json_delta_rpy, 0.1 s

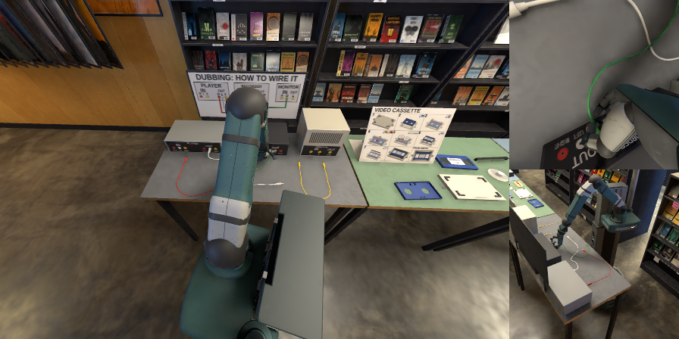R 55 -576 35, -46 -71 -54, 65 15 -74, 6, tips 18 32 106, 18 62 108, 6 43 74. Base. Head -75 52. Camera -40 100 750, 17 -60 -78, -96 -27 0

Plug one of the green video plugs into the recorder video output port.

{"arm": {"position": {"x": -0.1, "y": 0.4, "z": -0.1}, "grip": 0.00, "thumb": {"thumb_x": 0.0, "thumb_y": 2.4, "thumb_z": 0.0}, "index": {"index_x": 0.0, "index_y": -2.5, "index_z": 0.0}}}
